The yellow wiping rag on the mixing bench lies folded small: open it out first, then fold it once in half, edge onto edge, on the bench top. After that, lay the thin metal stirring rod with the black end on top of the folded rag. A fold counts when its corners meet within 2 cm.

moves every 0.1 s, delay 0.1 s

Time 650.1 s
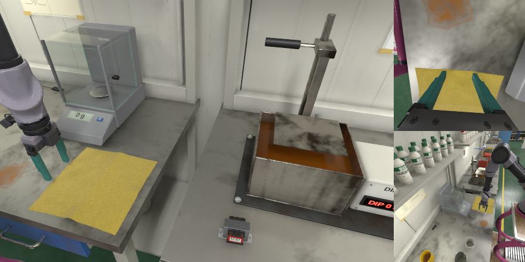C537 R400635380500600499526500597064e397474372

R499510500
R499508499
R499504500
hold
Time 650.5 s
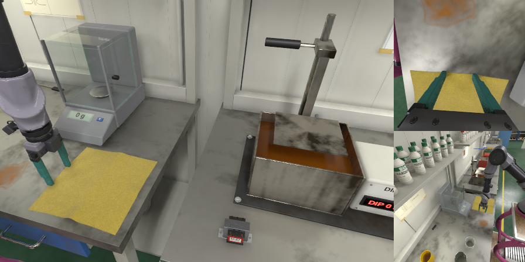C537 R400638380500600500525500597064e401478374

R499499500500500500500
R499500499
R499500499500500500490
R499500499500500500490
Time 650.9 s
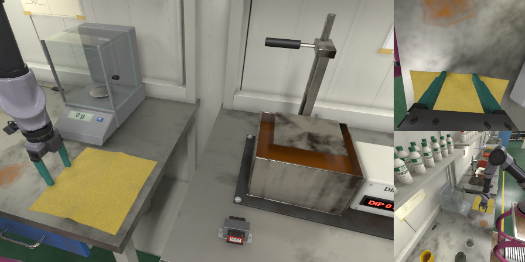C537 R400638380500600500526500597064e400478374

R499501499500500500490
hold
R499501499500500500490
R499501499500500500490
R500502499500500500490
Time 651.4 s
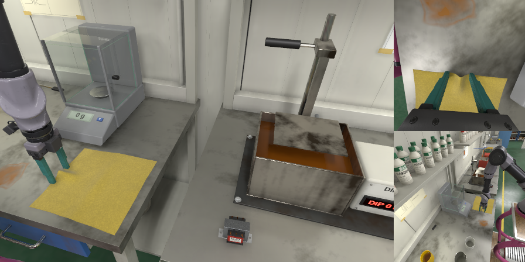C537 R400638380500600500526500597044e400478374

R500501499500500500490
R499501499500500500490
R499502499500500500490
R499501499500500500490
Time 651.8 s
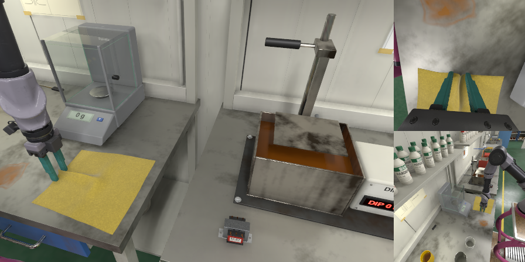C537 R400638380500600500526500597025e400478374

R499501500500500500490
R499502499500500500490
R499502499500500500492
R499501499500500500495
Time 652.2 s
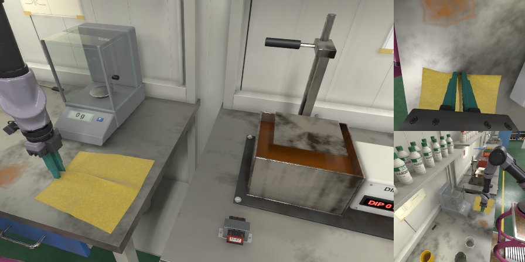C537 R400638380500600500525500597006e400478374

hold
hold
R499502499
hold
hold
hold
R499501499
hold
R499502499
hold
hold
hold
hold
R499501499
hold
R499502499
hold
hold
hold
hold
R499501499
hold
R499502499
hold
hold
hold
hold
R499501499
hold
R499502499
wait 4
R499501499
hold
hold
R504496497501500504500
